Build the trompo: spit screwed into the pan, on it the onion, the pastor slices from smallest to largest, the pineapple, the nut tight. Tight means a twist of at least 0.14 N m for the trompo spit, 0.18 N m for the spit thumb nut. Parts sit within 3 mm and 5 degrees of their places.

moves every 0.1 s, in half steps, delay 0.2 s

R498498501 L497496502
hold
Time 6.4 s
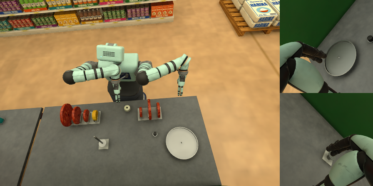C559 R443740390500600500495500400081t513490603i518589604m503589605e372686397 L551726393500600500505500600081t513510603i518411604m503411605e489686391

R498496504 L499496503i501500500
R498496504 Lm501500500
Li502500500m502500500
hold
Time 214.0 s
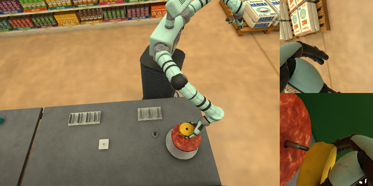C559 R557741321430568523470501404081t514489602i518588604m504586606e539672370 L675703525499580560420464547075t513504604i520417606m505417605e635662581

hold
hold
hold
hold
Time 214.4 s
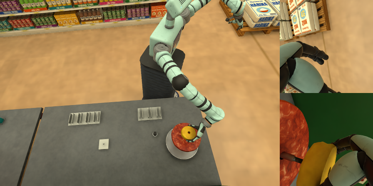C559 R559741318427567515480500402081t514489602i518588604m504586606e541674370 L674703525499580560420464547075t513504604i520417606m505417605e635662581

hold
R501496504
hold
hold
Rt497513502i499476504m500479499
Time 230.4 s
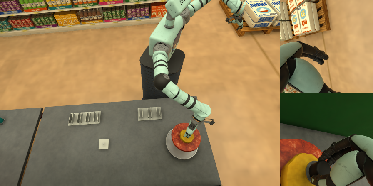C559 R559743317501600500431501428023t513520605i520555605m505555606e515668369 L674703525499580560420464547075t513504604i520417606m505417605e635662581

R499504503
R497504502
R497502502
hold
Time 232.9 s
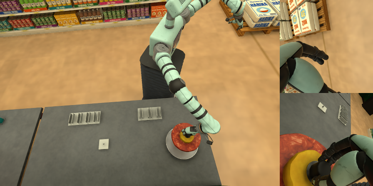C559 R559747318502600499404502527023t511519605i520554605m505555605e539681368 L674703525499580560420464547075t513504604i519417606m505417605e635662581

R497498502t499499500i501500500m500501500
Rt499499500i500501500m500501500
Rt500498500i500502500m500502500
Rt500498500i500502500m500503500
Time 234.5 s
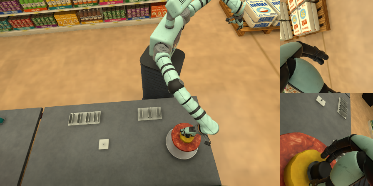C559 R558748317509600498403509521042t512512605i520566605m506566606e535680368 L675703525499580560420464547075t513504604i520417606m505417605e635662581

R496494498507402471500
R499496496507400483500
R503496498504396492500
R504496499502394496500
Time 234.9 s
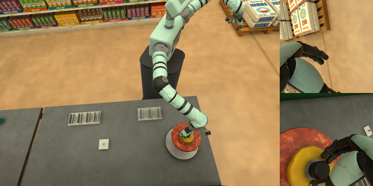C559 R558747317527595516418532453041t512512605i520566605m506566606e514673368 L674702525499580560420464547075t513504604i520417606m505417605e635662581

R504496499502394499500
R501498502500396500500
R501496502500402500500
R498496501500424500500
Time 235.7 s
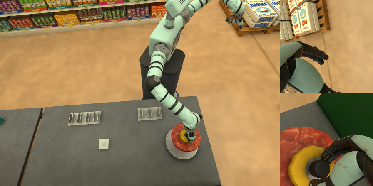C559 R559747317491594533525534409038t512513605i520564605m506564606e503673370 L674703525499580560420464547075t513504604i520417606m505417605e635662581

Rt500505500i500495500
Rt500505500i500495500
Rt500502500i500498500
Rt500505499m500496499
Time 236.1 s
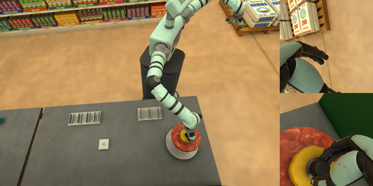C559 R559747317490594533526534410029t513519605i521559605m506562606e503673370 L674703525499580560420464547075t513504604i520417606m505417605e635662581

Rt501510497i499495499m500493498
Rt501514496i498493498m499492498
hold
Rt501510498i499494499m500496499
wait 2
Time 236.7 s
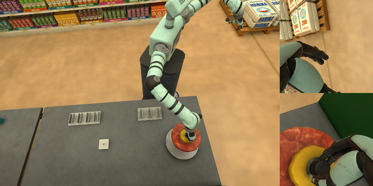C559 R559747317491594533526534410025t512521604i520558605m505558605e503673370 L674703525499580560420464547075t513504604i520417606m505417605e635662581

hold
R498498501500518500500
R497498502500540500500
R495496503500566500500
R494498502502590499500
R492498503502602499500e527496496
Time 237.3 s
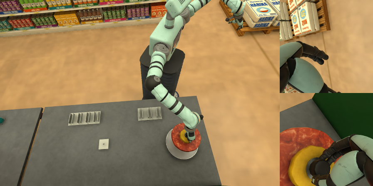C559 R559747317496594534512534407025t512520605i520557605m506558605e503673369 L674703525499580560420464547075t513504604i520417606m505417605e635662581

R493498505501604502500t502512497i499494498m500495499
R495498506501606502500t502514496i499493498
R495498506500606500500
R495498506500604500500m499494498
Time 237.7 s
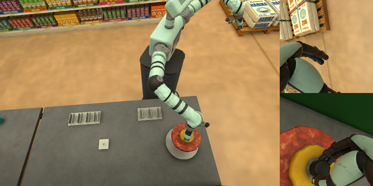C559 R559747317520594528446535423025t512520605i520557605m506558605e508672369 L674703525499580560420464547075t513504604i520417606m505417605e635662581

R496498508500604500500t503515496
R497498507500606500500
R497496507502606499500
R500496507502604499500
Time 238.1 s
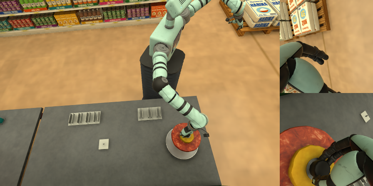C559 R559747318534594504407534487024t511520604i520557605m505557605e514674368 L675703525499580560420464547075t513504604i520417606m505417605e635662581

R500498507500604500500
R500498507500604500500
R501498504500604500500
R502496503500606500500e506510501
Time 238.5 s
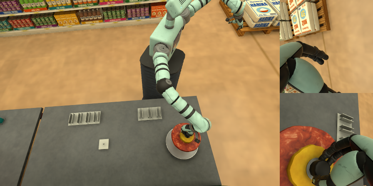C559 R559747318527594478426534558024t511520604i520557605m505557605e519677367 L675703525499580560420464547075t513504604i520417606m505417605e635662581

R502496503499606498500
R502498503499604498500
R503498501499604498500t505514497
R502496499499606498500
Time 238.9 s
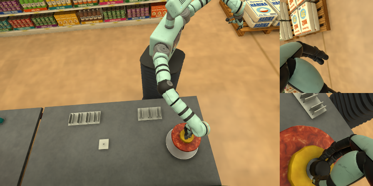C559 R559747318502594466492534594024t511520604i520556605m505557605e520679366 L675703525499580560420464547075t513504604i520417606m505417605e635662581

R502498499499606498500
R501498497499604498500
R499496498499604498500
R498498497497606499500e469480507
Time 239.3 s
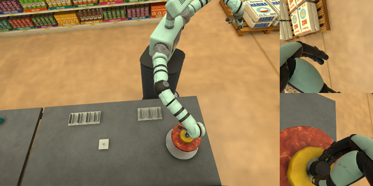C559 R560747318476594475562534570024t512520604i520556605m505557605e515680366 L675703525499580560420464547075t513504604i520417606m505417605e635662581

R498498497497604499500
R496496498499602498500
R496498498499598498500
R496498498499576498500
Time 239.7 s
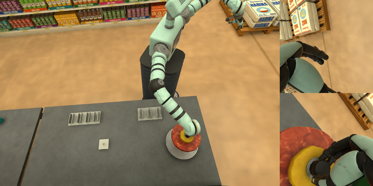C559 R560747318465594499594535503024t512521605i520557605m505558605e508677368 L674703525499580560420464547075t513504604i520417606m505417605e635662581

R496496501500550500500
R497498502498526501500
hold
hold
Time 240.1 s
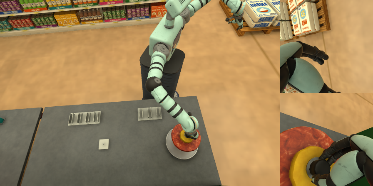C559 R559747317471594519580534451024t513521605i521557605m505558605e504675369 L674703525499580560420464547075t513504604i520417606m505417605e635662581

hold
Rt501507498i499496499m500497499
Rt499500500i500499500m500499500
Rt500499500i500501500m500501500
Rt500499500i500502500m500502500
Rt501498500i500502500m500503500
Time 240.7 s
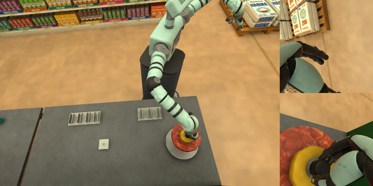C559 R559748317472594519578534448027t513519605i521559605m505558605e504674369 L675703525499580560420464547075t513504604i520417606m505417605e635662581

Rt501497500i500503500m500504500
R499496503t500493500i500508500m500507500
Ri499508500m500505500
Ri499507500
Ri500501500m501501500
R499496503500490500500i500499500
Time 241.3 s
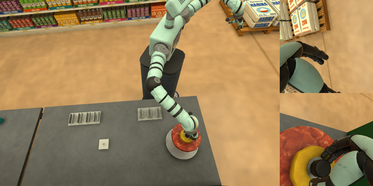C559 R559748318471594519578534448041t513513605i520567605m505566605e504674369 L674703525499580560420464547075t513504604i520417606m505417605e635662581

R499496503500474500500
R499496506500450500500
R500496507500420500500
R500496507500402500500
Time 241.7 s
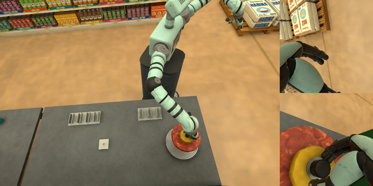C559 R559748318469594515585534460042t513512605i520567605m506566605e504675369 L674703525499580560420464547075t513504604i520417606m505417605e635662581

R497498507500396500500
R498498508500394500500
R497496507498394501500
R495496506498394501500
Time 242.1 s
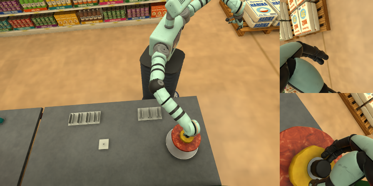C559 R559748318467594490590534528042t513512605i520567605m506566605e509678367 L674703525499580560420464547075t513504604i520417606m505417605e635662581

R495496506500394500500
R495496506500394500500
R493496505498394501500e533496499
R492496503498396501500e526490502
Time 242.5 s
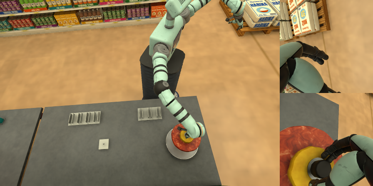C559 R559748318486594470541534585042t513512605i520567605m506566605e515680366 L674703525499580560420464547075t513504604i520417606m505417605e635662581

R494496502498396501500
R493496500498394501500
R493496500498394501500
R494496499498394501500
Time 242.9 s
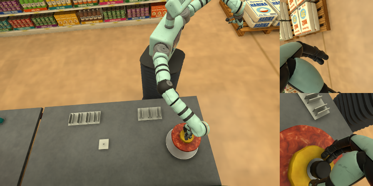C559 R559748318513594468467534588042t513512605i520567605m506566605e520679366 L675703525499580560420464547075t513504604i520417606m505417605e635662581

R496496498498394501500
R496496498500394500500
R498496497500396500500
R498496497500396500500
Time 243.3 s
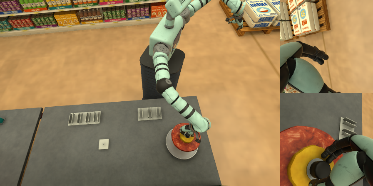C559 R559748318532594487413534536042t513512605i520567605m506566605e518676367 L674703525499580560420464547075t513504604i520417606m505417605e635662581

R501496497499396498500
R501498497499396498500
R501496497500396500500
R502496499500394500500
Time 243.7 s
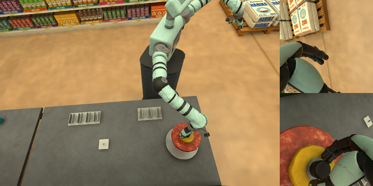C559 R559748317532594514414535462042t513512605i520567605m506566605e513674368 L674703525499580560420464547075t513504604i520417606m505417605e635662581

R504496499499394498500
R504496499499396498500
R504496502499398498500
R504496502499414498500e491494504
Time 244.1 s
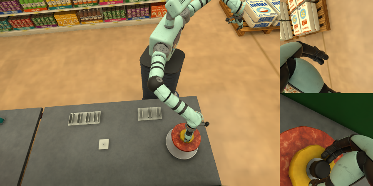C559 R559748317511594533469534411042t513512605i520567605m506566605e507673369 L674703525499580560420464547075t513504604i520417606m505417605e635662581

R499496503500438500500
R499494503500464500500t500505500i500495500m500496500
R499496503
R499496503502498499500t500505500i500495500m500496500
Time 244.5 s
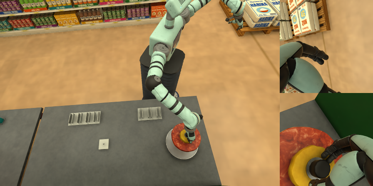C559 R559748317491594533523534409042t513512605i520567605m506566605e504672370 L674703525499580560420464547075t513504604i520417606m505417605e635662581

Rt500505500i500495500m500496500
Rt500504500i500495500m500496500
Rt500504500i500495500m500496500
Rt500502500i500499500m500496501
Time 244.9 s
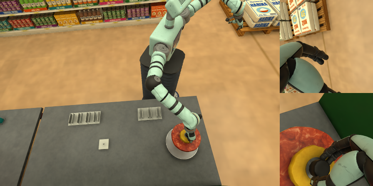C559 R559747317490594533526535410029t513518605i520560605m506561605e504672370 L674703525499580560420464547075t513504604i520417606m505417605e635662581

Rt500500499m500496501
Rt500502500i500498500m499500500
Rt500508498i499495499m500498498
Rt501513497i499493498m500496497
Rt501513497m500495498
hold
R499496503500510500500
R497496502500526500500
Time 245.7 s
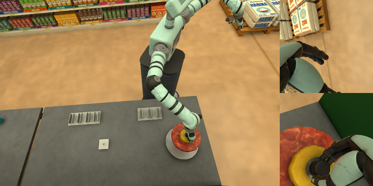C559 R559748317490594533526535410025t513520604i520558605m505558605e504672370 L674703525499580560420464547075t513504604i520417606m505417605e635662581

R495496503500552500500i499493499
R495496503500580500500
R495498503500598500500t502513497m500494498
R493498505500604500500t503514497i499493498
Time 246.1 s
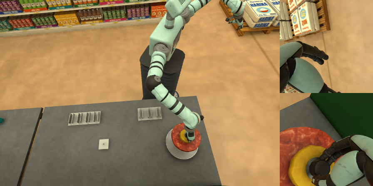C559 R559748317498594534506535406025t512521604i520558605m505558605e504672369 L674703525499580560420464547075t513504604i520417606m505417605e635662581

R493496505500604500500
R495498506501606502500
R495498506501606502500
R497498507500606500500e538504495
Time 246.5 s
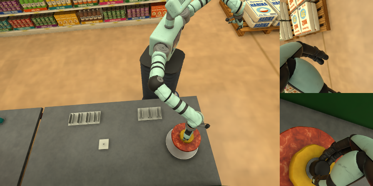C559 R559747317523594526439534429024t512520604i520557605m505557605e508673369 L674703525499580560420464547075t513504604i520417606m505417605e635662581

R497498507500606500500
R497498507502606499500
R499498506502606499500
R499498506500606500500
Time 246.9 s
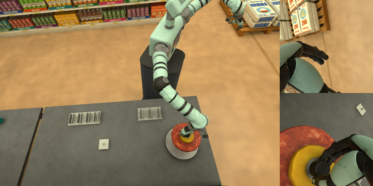C559 R559748318534594501406534496024t511520605i520557605m505557605e515674367 L675703525499580560420464547075t513504604i520417606m505417605e635662581

R501498504500604500500
R501498504502606499500t505515496
R501498504502606499500
R502498503499606498500
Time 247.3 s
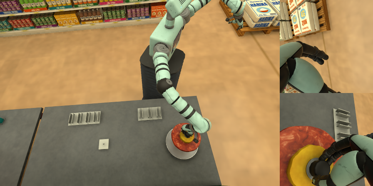C559 R559748318524594476432534565024t511520604i520557605m505558605e520677367 L675703525499580560420464547075t513504604i520417606m505417605e635662581

R501498502499606498500
R500498500499604498500
R500498500500606500500
R500498500499606498500e477492502
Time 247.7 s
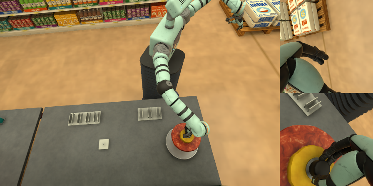C559 R559748318499594466501534594024t512520605i520557605m505557604e519680366 L675703525499580560420464547075t513504604i520417606m505417605e635662581

R499498498499606498500
R499496498499606498500
R498498497499606498500
R498498497499606498500
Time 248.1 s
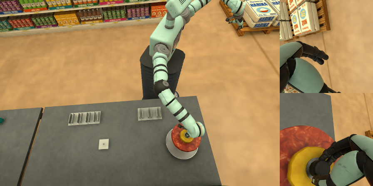C559 R560748318474594477569535564024t512520604i520557605m505557604e514679367 L675703525499580560420464547075t513504604i520417606m505417605e635662581

R496498498499604498500
R496498498499604498500
R496498498499590498500
R496498501500564500500
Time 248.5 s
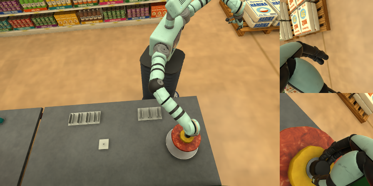C559 R560748318465594502594535494024t512521604i520557605m505558605e507677368 L674703525499580560420464547075t513504604i520417606m505417605e635662581

R497496502500536500500
R497498502500516500500
R498498504
hold
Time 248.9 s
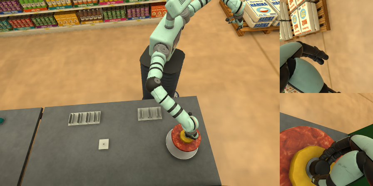C559 R559748317471594519579534449024t513521604i520557605m505558605e504675369 L674703525499580560420464547075t513504604i520417606m505417605e635662581

hold
Rt502507498i499496499m500497499
Rt500501500i500499500m500500501
Rt500499500i500501500m500501500
Rt500498500i500502500m500502500
Rt500498500i500502500m500503500
Rt500497500i500503500m500503500
Rt500494500i500507500m500507500
Ri500508500m500505500
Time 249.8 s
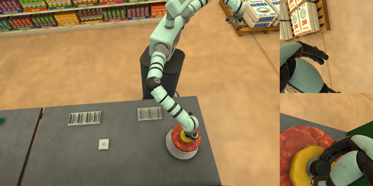C559 R559748318472594520578534448029t512518604i520560605m505560605e504675369 L674703525499580560420464547075t513504604i520417606m505417605e635662581

Ri500509500
Ri500503500
R499496503500490500500i500499500
R501496504500472500500
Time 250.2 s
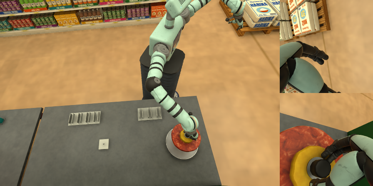C559 R559748318472594520578535448041t512513604i520568605m505566605e504675369 L674703525499580560420464547075t513504604i520417606m505417605e635662581

R499496506500444500500
R499496506499416498500
R500496507499398498500
R498496508498392501500
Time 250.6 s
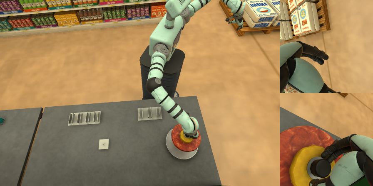C559 R559748318467594510590535475041t512513604i520567605m505566605e505676368 L674703525499580560420464547075t513504604i520417606m505417605e635662581

R498498508498390501500
R497496507500388500500m500501500e543510495
R496496508500390500500
R495496506498390501500
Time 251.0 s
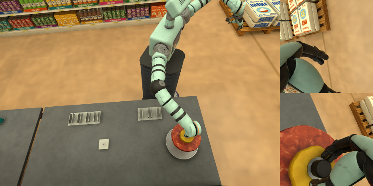C559 R559748318471594482580534550041t512513604i520567605m505566605e510679367 L674703525499580560420464547075t513504604i520417606m505417605e635662581

R493496505498390501500
R493496505498390501500
R492496503498390501500
R493496500498390501500
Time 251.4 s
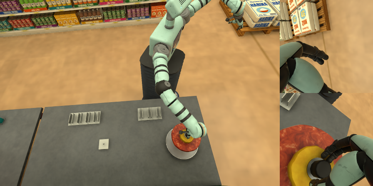C559 R559748318495594466516534593042t512513604i520567605m505567605e518680366 L674703525499580560420464547075t513504604i520417606m505417605e635662581

R493496500498390501500
R493496500498390501500
R494496499498390501500
R496496498498390501500e492480503
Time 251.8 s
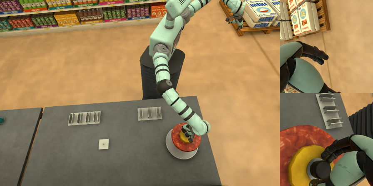C559 R559748318522594474441534573042t512513604i520567605m505567605e520679366 L674703525499580560420464547075t513504604i520417606m505417605e635662581

R498496497498390501500
R498496497498390501500
R498498497500392500500
R501496497500390500500
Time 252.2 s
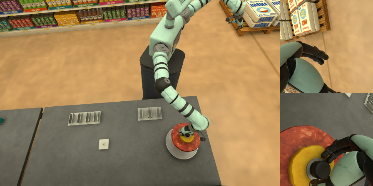C559 R559748318534594499406534503042t512513604i520567605m505567605e517675367 L674703525499580560420464547075t513504604i520417606m505417605e635662581

R502496496499390498500
R503496498499392498500
R503496501500394500500
R503496501500392500500
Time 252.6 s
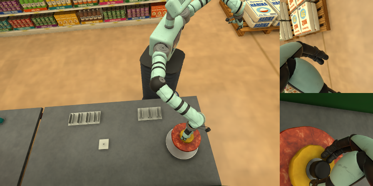C559 R559748317523594525436534431042t512513604i520567605m505567605e510673368 L674703525499580560420464547075t513504604i520417606m505417605e635662581

R503496501499408498500
R503496501499434498500
R499496503502462499500t500505500i500495500m500496500
R499496503502484499500
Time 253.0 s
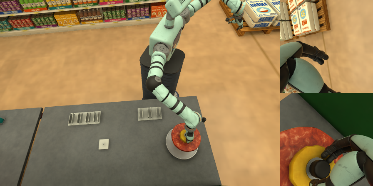C559 R559748317500594534499534406042t512513604i520567605m505567605e504673369 L674703525499580560420464547075t513504604i520417606m505417605e635662581

Rt500505500i500495500m500496500
R499496503t500504500i500495500m500496500
Rt500504500i500495500m500496500
Rt500504500i500498500m500496500
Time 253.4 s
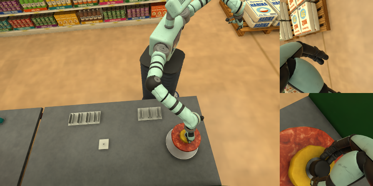C559 R559748317496594534511534407032t512517604i520561605m505562605e504673369 L674703525499580560420464547075t513504604i520417606m505417605e635662581

Rt500499500i499500500m500496500
Rm500496501
Rm500496501
Rt501505499i500497499m500499499
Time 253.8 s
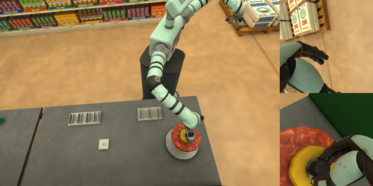C559 R559748317496594534510534407029t512518605i520560606m505558605e504673369 L674703525499580560420464547075t513504604i520417606m505417605e635662581

Rt501510498i500495499m500498498
Rt501514497i500493499m500496498
Rt501511498i500495499
R498496501500510500500t501509498i499496499
R497496502500526500500i499496499
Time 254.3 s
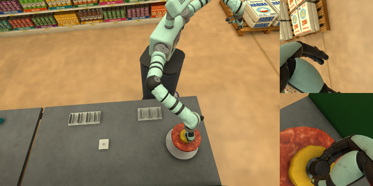C559 R559748317496594534510534407025t513520604i520558605m505558605e504673369 L674703525499580560420464547075t513504604i520417606m505417605e635662581

R497496502500550500500
R495496503500576500500e519498496
R493496505500594500500
R493496505500602500500t501511498m500495498
